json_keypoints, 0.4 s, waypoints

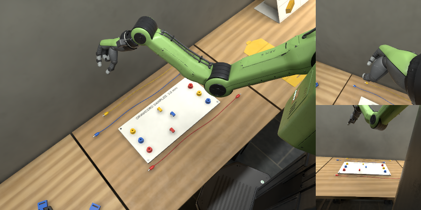R 715 -8 414, 20 51 -84, 94 -34 2, 19, tips 15 23 124, 15 70 125, 6 43 74, -10 40 66. Base. Camera 256 399 1104, 27 -43 -86, -90 -43 -6
{"arm": {"points": [691.1, -69.6, 514.7, 697.0, -1.6, 414.1, 733.4, -14.7, 414.8], "thumb": [15.2, 23.0, 124.0], "index": [15.1, 70.2, 125.2], "middle": [6.4, 43.2, 74.3], "ring": [-9.9, 40.3, 66.4]}, "base": [0.0, 0.0, 0.000]}

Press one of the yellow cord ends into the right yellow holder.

{"arm": {"points": [691.1, -69.6, 414.0, 696.7, -1.6, 313.3, 733.9, -15.1, 314.0], "thumb": [15.3, 22.9, 124.0], "index": [14.9, 70.0, 125.1], "middle": [6.3, 43.3, 74.5], "ring": [-9.9, 40.2, 66.5]}}
